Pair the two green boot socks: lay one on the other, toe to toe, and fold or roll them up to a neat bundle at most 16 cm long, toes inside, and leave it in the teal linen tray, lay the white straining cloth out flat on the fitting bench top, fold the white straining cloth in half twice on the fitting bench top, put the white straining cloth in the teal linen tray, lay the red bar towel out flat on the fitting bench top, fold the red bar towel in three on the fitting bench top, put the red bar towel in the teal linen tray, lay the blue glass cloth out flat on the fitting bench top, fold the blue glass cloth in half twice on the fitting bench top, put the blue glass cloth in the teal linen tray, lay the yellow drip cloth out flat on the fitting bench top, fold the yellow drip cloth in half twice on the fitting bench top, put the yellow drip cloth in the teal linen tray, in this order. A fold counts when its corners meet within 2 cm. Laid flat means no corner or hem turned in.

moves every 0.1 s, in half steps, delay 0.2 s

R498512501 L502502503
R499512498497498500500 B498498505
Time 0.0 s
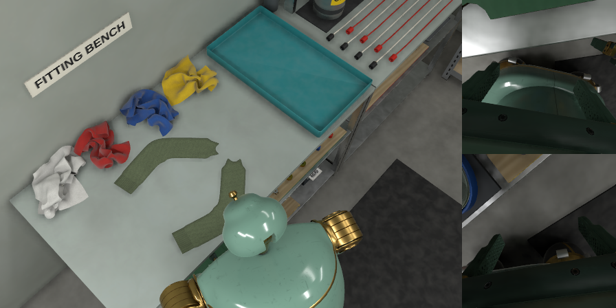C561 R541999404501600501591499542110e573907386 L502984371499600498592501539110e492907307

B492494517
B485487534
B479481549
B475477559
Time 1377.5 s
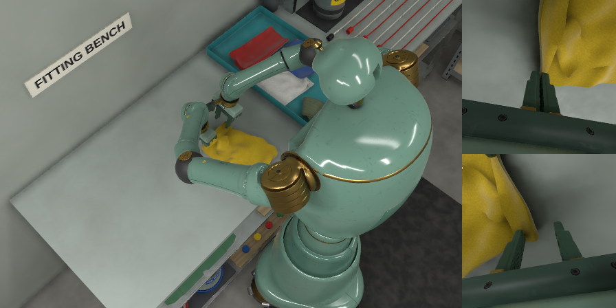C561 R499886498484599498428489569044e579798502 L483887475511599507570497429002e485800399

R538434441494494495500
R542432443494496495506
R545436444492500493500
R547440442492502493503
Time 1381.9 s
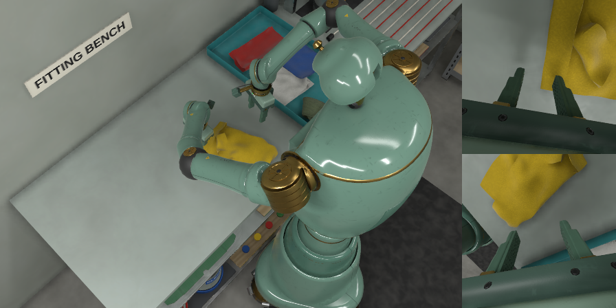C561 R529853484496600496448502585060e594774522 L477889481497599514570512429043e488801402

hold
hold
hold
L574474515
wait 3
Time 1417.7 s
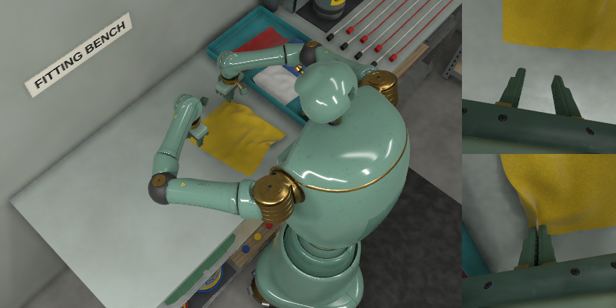C561 R506891527499600500436499423002e583819519 L475869467503600505570502429040e466809387

R483486435
hold
hold
R487476437
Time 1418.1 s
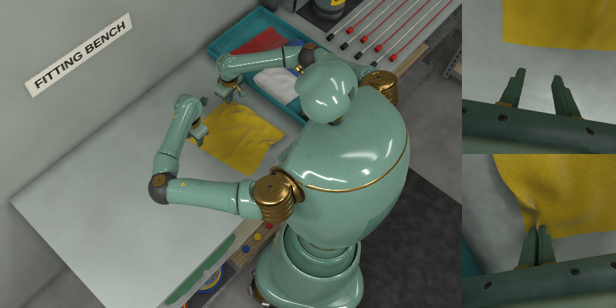C561 R505893526499600500436500423002e581820517 L475869467503600505570502429040e466809387

hold
hold
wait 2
R487478440
R486480438
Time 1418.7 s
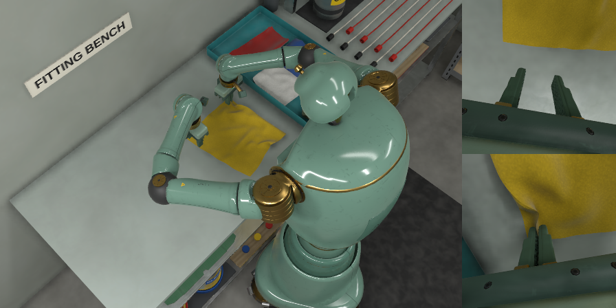C561 R505893526499600500436500423002e581820517 L475869467503600505570501429040e466809387

R486482438
R486482438
hold
R486482438496482508514
R490482440496482508507
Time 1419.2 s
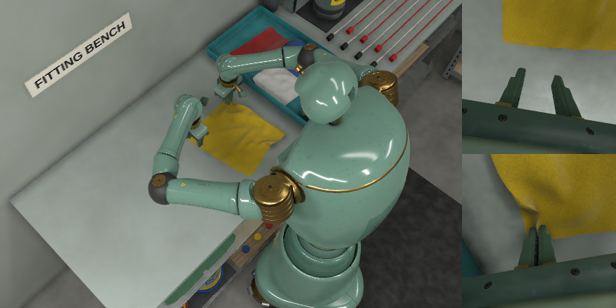C561 R505894526499600500436500423002e581820517 L475869467503600505570502429040e466809387

R490482440
R491480442497480510505
R492480443497480510511
R491480442
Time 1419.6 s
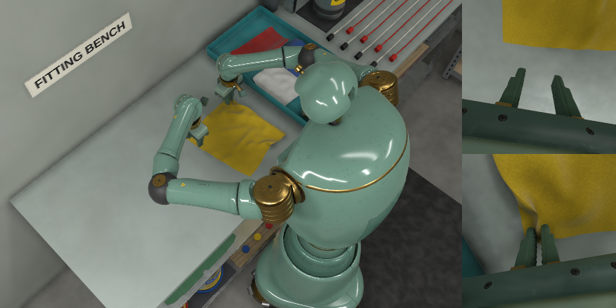C561 R505894527499600500436499423008e581820517 L475869467503600505570502429040e466809387

R491480442498482507505
R491480444
R492480446496482508506
R492480446
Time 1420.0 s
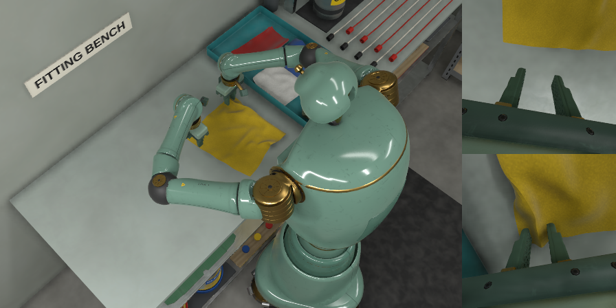C561 R506894528499600500437499423024e583821518 L475869467503600505570502429040e466809387

R491482444496482508506
R491482444
R492482446498480507506
R492482446
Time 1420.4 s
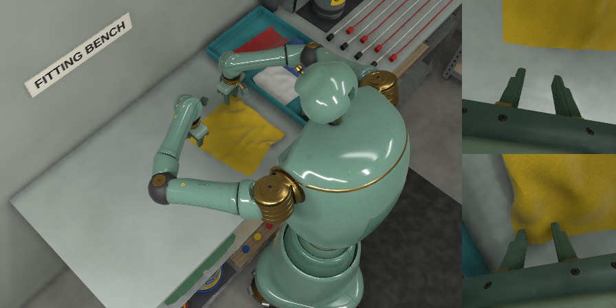C561 R507894529499600500436499423036e584821519 L475869467503600505570502429040e466809387

R491482444
hold
hold
R486480438
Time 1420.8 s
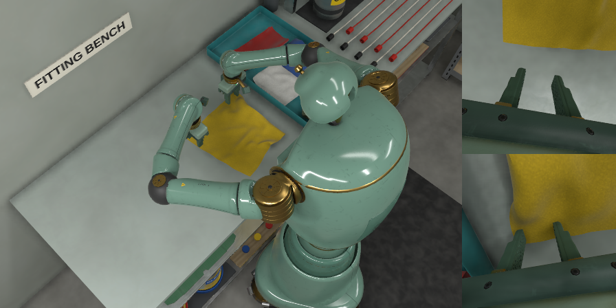C561 R509894531499600500437500422042e584820519 L475869467503600505570502429040e466809387

R488470441496484508500
R491458442498488507500
R491442442499492508500
R493434440498496507500
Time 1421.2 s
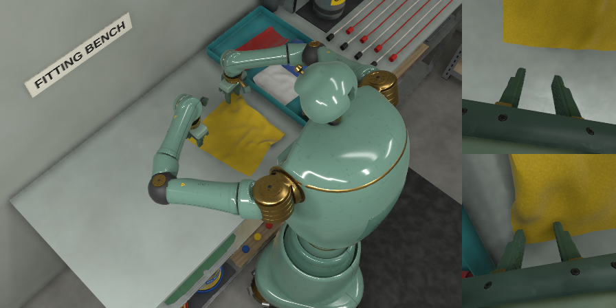C561 R509893531499600500436499424042e585820520 L475869468503600505570501429040e466809387

R497434442499508506500
R501436444499518506504
R506440445498522504500
R513444448498524504500
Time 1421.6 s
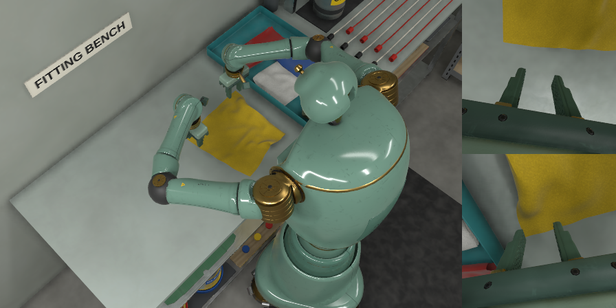C561 R511883530499600501425500434042e587816523 L475869467503600505570501429040e466809387

R516448448498524504500
R519450448500526503500
R520452450498526501500
R521454452498528501500
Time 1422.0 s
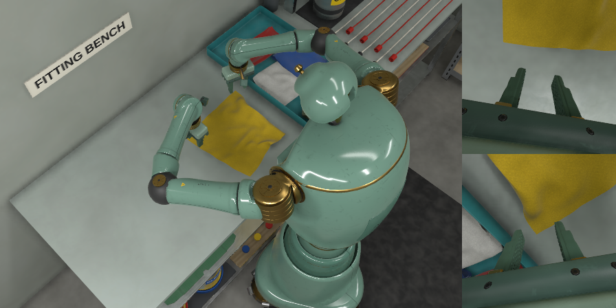C561 R514874528499600501409499459046e591811526 L475869467503600505570501429040e466809387

R522454456498528501500
R522456459498528501500
R523460460500530500500
R524462459500530500504
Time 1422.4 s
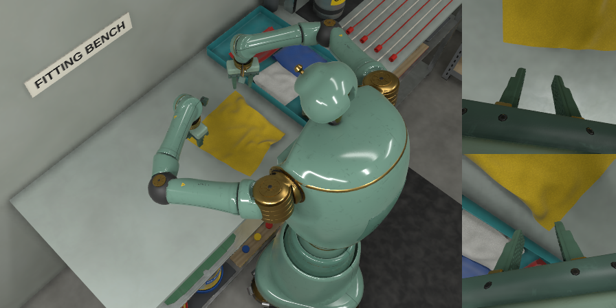C561 R518865524499600502401500486046e595805529 L475869467503600505570501429040e466809387

R527462460500530500500
R528462461500532500500
R531462462500532500500
R534464462500534500500
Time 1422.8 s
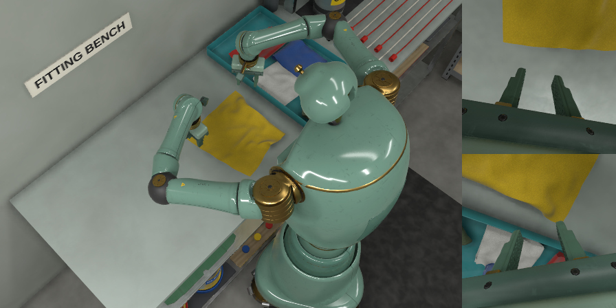C561 R523857521500600502401500515050e598798531 L475869467503600505570501429040e466809387

R534464462499534498500
R534464465499534498500
R532468469500532500500
R528472471500528500500
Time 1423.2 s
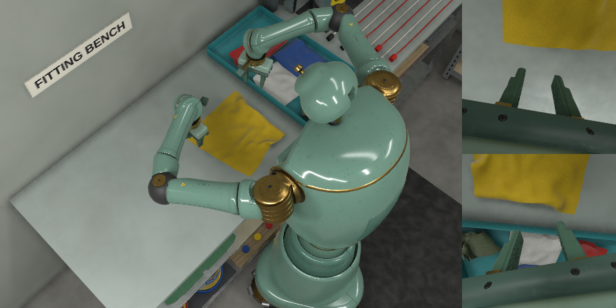C561 R528850516500600502410500543050e602791533 L475869467503600505570501429040e466809387

R525478476499522498500
R520486480499514498500
R512492486500506500500
hold
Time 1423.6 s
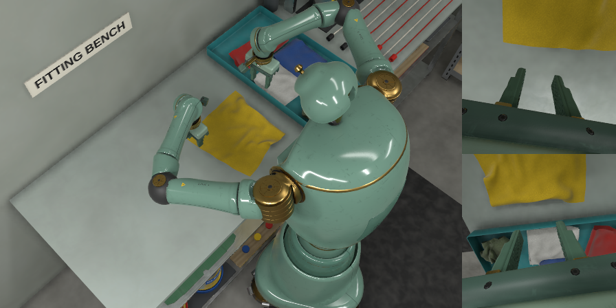C561 R533844512501600502421500561050e606784533 L475869467503600505570501429040e466809387

R504500492
hold
hold
hold
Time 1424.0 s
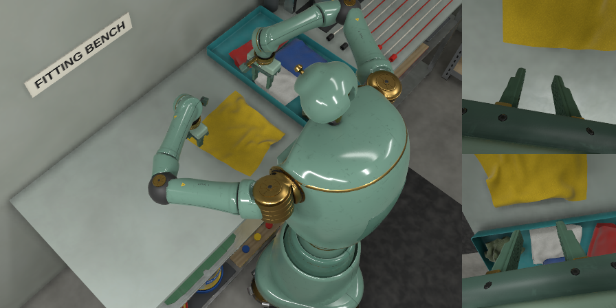C561 R534844511501600502422500563050e607783533 L475869467503600505570501429040e466809387

R504500495
hold
hold
R502500496
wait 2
R497510500 L515498504501504502500
R492522506500500500503 L516502511501504502505
R485534514 L518508517500504503500
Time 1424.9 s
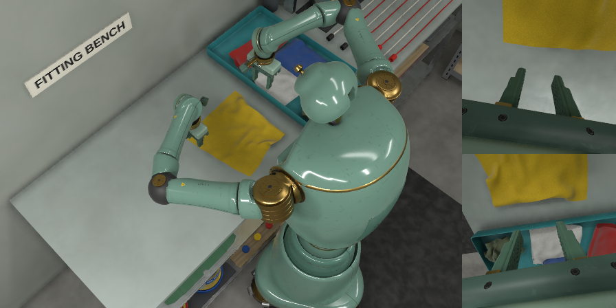C561 R534844511501600502422500563050e607784534 L475869468503600505570502429040e466809387

R480544517500498500497 L520514523500504503500
R476552521 L518516524500504503500
R471558522500498503500 L518518524500502503500
R472562519 L521520524500502503500
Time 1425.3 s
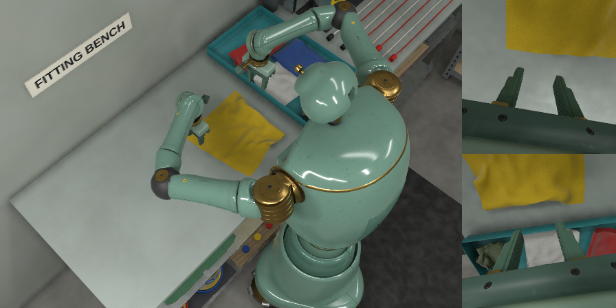C561 R530853515501600501422501562048e604788533 L475872472501600504571502429045e467810391

R474562515500496503497 L521522524500504503500
R474560512500496503507 L521520524500504503500
R472558509500496503500 L521518524500504503500
R472560503500494503500 L522518523
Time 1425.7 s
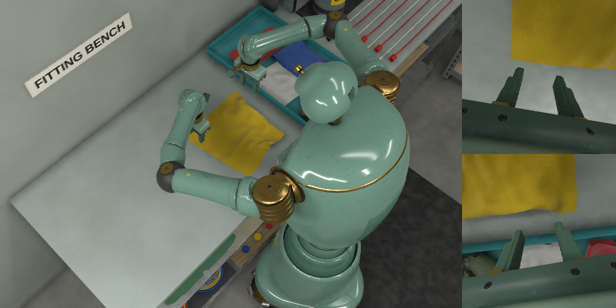C561 R523866522501600500422501563045e600798532 L475878477499600501572501431045e470813398

R475558496 L526518521
R478554491500492503500 L529516518
R481546484 L533512518506508501500
R483534478 L534506515
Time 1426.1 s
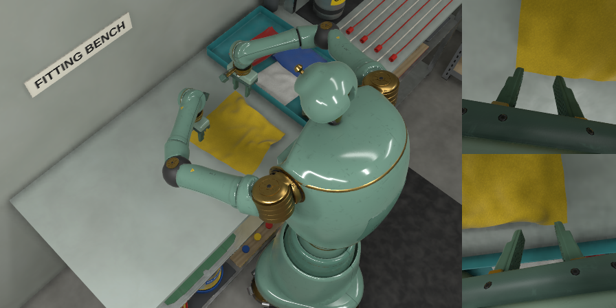C561 R517879527501600500423501563045e594806529 L474884482498600500574501433045e474816404

R487520470498488504500 L536500511
R492504463 L538494507504510499500
R495494456
hold
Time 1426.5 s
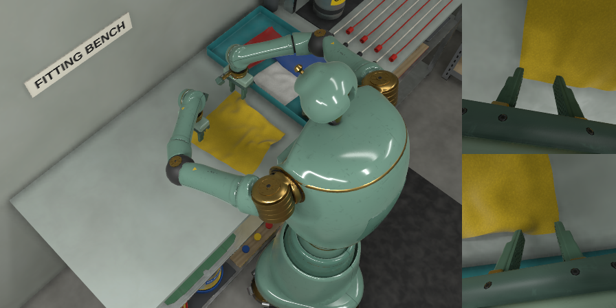C561 R514888531501600500424501565045e590812525 L473888484497600500575502434045e476818406

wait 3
R496488448
hold
hold
R495494446 L541492504
R491500444 L541498504
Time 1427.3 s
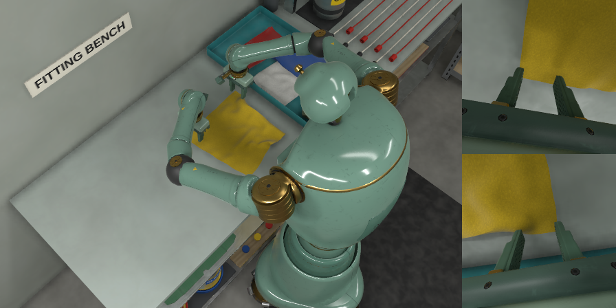C561 R514888532501600500424501565045e590812525 L473888484497600500575502434045e476818406

R491504444499482506500 L541500504505512496500
R491504444 L542500506
R493504445 L544498505
R493502445 L544498505
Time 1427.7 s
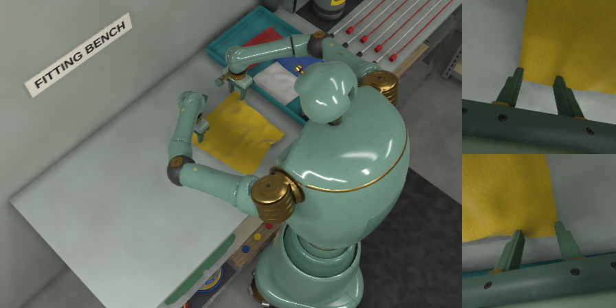C561 R513890531500600501424500565045e589813525 L472890484498600500576502435045e476819406

R493498445 L542494506
hold
R495488446
hold
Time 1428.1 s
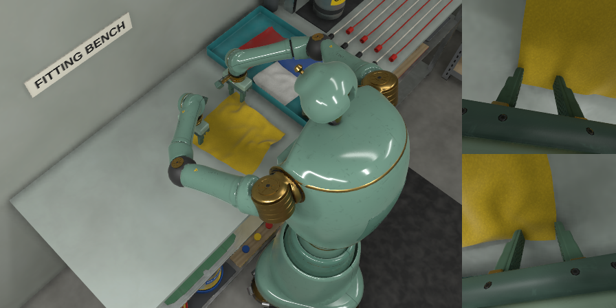C561 R513893531500600501424500565045e588815524 L473893484498600500576501435045e477820407

hold
hold
hold
L542484506505514496500
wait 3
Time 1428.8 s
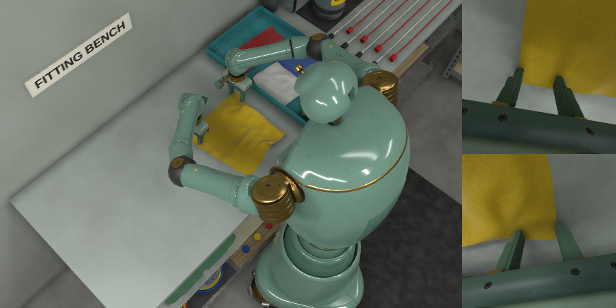C561 R513893531500600501424500565045e588815524 L472893483498600499576501435045e477820407

R493488445
R493490445 L546486508
R492492443 L546488508
R492494443 L546490508
L543490508
R492494443496482505500 L543488508
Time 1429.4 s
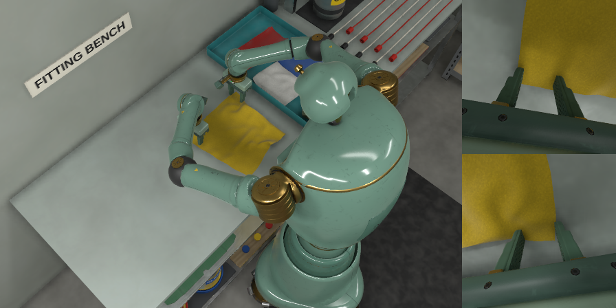C561 R513893531500600501424500565045e588815523 L472893484498600499576501435045e477821407

R492494443 L546490508
hold
R493494445496484505500
hold
hold
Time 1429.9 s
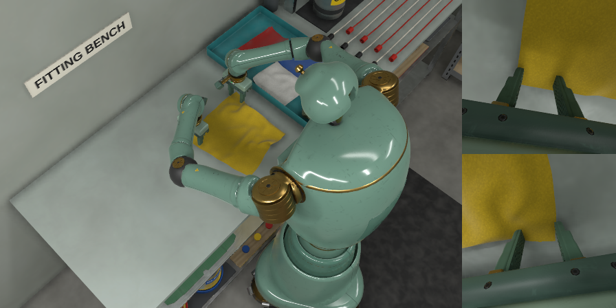C561 R513894531500600501423499564045e588815523 L472894484498600500576501435045e477821407

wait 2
L546488508
R493494445496484505497 L546488508506516498497
hold
R495494446496484505497 L549488508505516496497
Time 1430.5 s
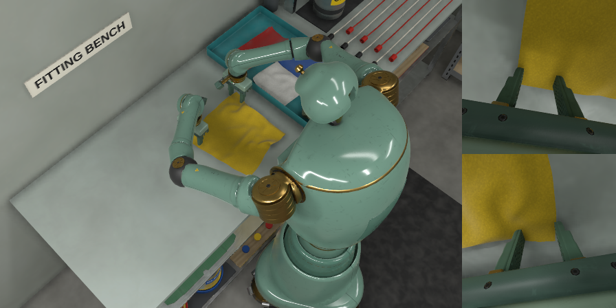C561 R513894531500600501424499564045e588816523 L472894484498600500576501435043e477821407

R493494448 L549490508505514496490
hold
L548488507506514498509
hold
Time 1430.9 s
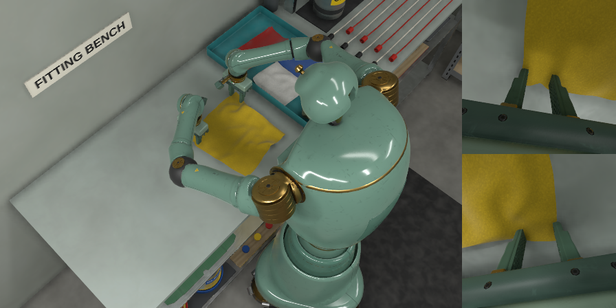C561 R513894531500600500424500564041e588816523 L472894484498600500576501435032e477821407

R493496448498484504500
R493494448498484504497 L546490508505514496497
hold
R495494446496484505497 L546490508503514498497
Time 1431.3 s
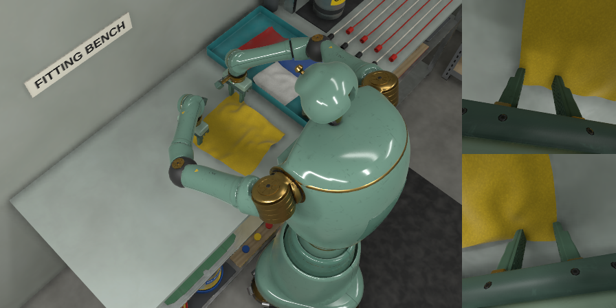C561 R513894531500600501424500565041e588816523 L472894483498600500576502435041e477821407

L546490508504514499490
R492494446498484504497 L548490507506516498497
L548490507505516496506
L546490508505514496500
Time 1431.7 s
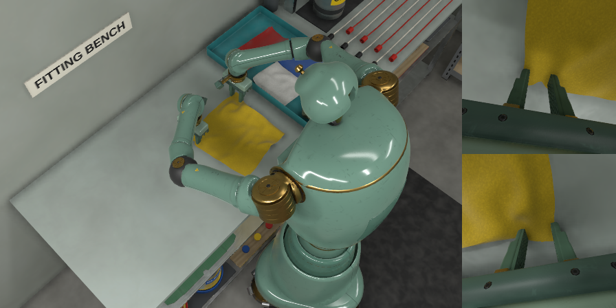C561 R513894531500600500424500565032e588816523 L472894484497600500576502435028e477821407

R493496445496482505500
R493494445
hold
R495494446496484505504
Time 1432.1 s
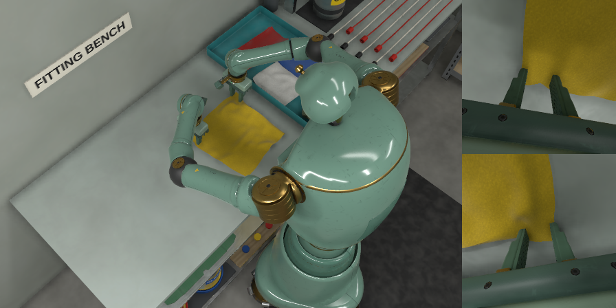C561 R513894531500600501424500565032e588816523 L472894483498600500576501435034e477821407

hold
R493496445498482504497
L549488508
R493494445
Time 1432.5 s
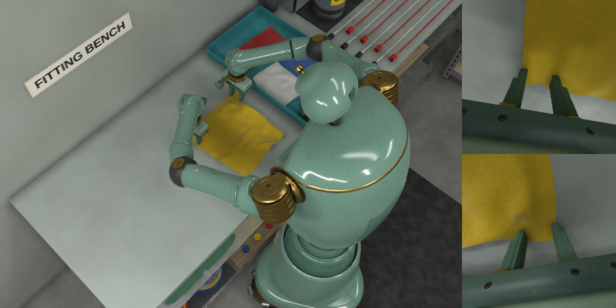C561 R513894531500600500424500565036e588816523 L472894483498600500576501435034e477821407

R493494445496484505500
L549490508
hold
hold
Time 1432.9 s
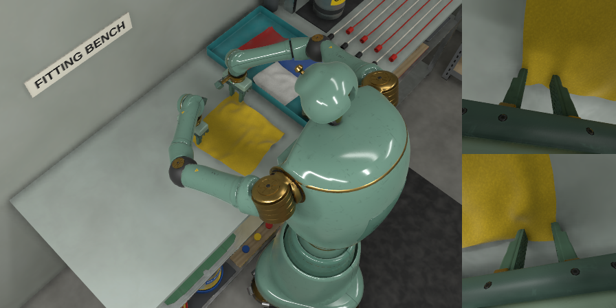C561 R513894531500600501424500565036e588816523 L472894483498600500576501435034e477821407

hold
R492496446
hold
R493494445
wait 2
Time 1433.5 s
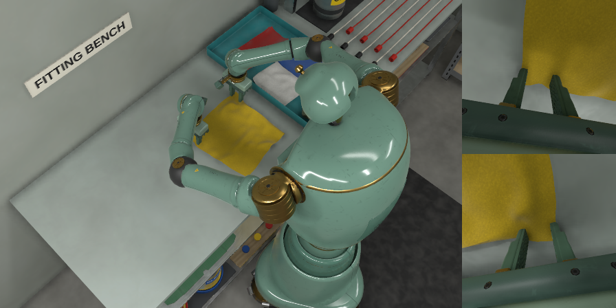C561 R513894531500600501424500565033e588816523 L472894483498600500576501435034e477821407

hold
hold
hold
R493496445
hold
R493494445
hold
hold
hold
hold
R493496445
hold
R493494445
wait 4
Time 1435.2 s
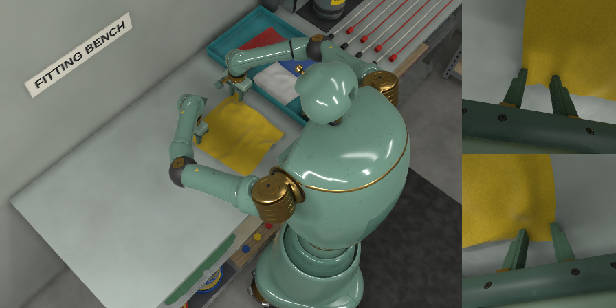C561 R513894531500600501424500565033e588816523 L472894483498600500576501435034e477821407

R493496445
hold
R493494445
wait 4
R493496445
hold
hold
R493494445
hold
R493494448496484505497 L546490508505516496497
hold
R493496445 L549490508506514498497
hold
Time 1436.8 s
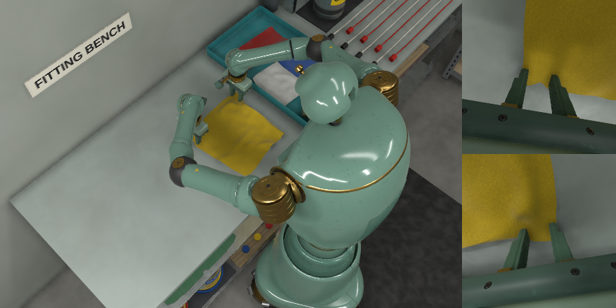C561 R513894531500600500424500565030e588816523 L472894483498600499576501435031e477821407

R493494445
L549488508
hold
L548490507
L546490508505514496505
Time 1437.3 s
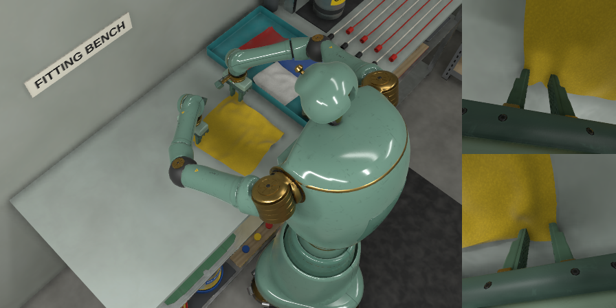C561 R513894531500600500424500565030e588816523 L472894483498600500576502435028e477821407

hold
L549490508505516496497
L549490508506516498500
R493496445
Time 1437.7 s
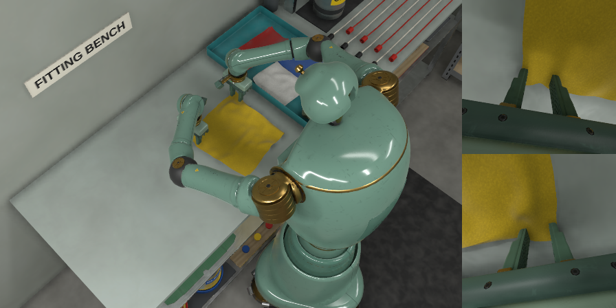C561 R513894531500600500424500565030e588816523 L472894483498600499576501435033e477821407

hold
R493494445
hold
hold
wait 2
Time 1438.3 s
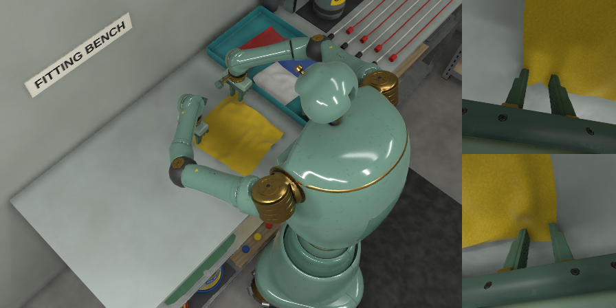C561 R513894531500600500424500565030e588816523 L472894483498600500576502435030e477821407

hold
R493496445
hold
R493494445
hold
L546492508
hold
L546490508
hold
R493496445
hold
R493494445
hold
hold
hold
R493496445
hold
hold
R493494445
hold
hold
hold
R493496445
hold
R493494445
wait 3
R493496445
hold
R493494445
R493494445498482504497 L546490508505514496497
hold
R492496446498484504497 L549490508506514498497
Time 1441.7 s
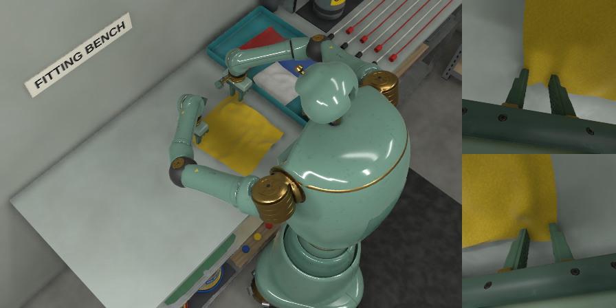C561 R513894531500600500424500565030e588816523 L472894483498600500576501435030e477821407

hold
R493494445496482505497 L549490508505516496497
hold
hold
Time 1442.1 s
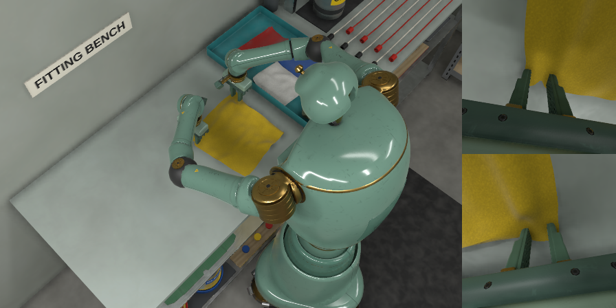C561 R513894531500600501424500565022e588816523 L472894483498600500576502435022e477821407

hold
R493494445498484504497 L547488510506514498497
R493496445
L548490507
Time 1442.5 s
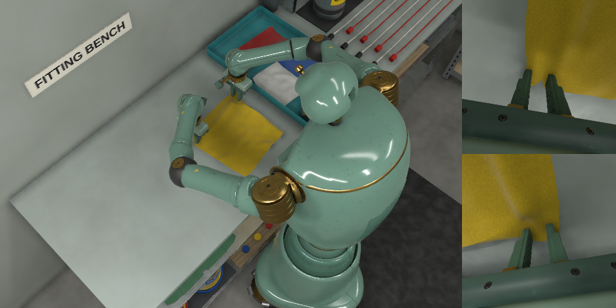C561 R513894531500600501424500565019e588816523 L472894483498600500576501435019e477821407

R493494445
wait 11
R493496445
hold
R493494445 L547492510
hold
hold
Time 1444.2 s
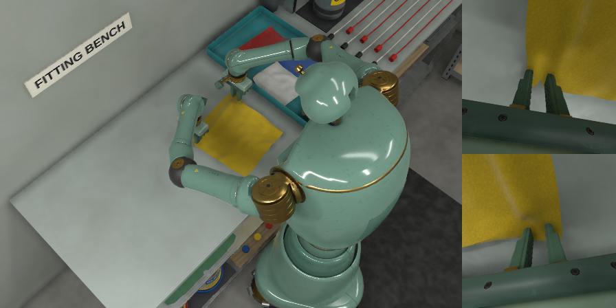C561 R513894531500600501424499565019e588816523 L472894483498600500576502435019e477821406

R492496446 L546490508
hold
R493494445
R493494445496482505500
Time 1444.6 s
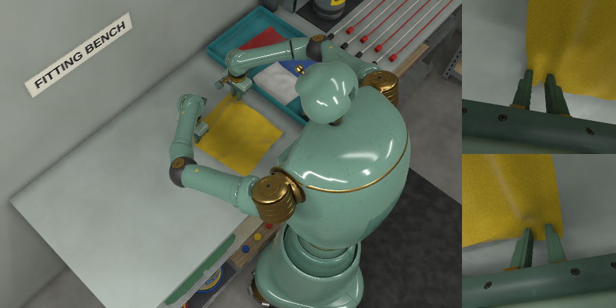C561 R513894531500600501424499565019e588816523 L472894483498600500576501435019e477821407

hold
hold
hold
R493496445
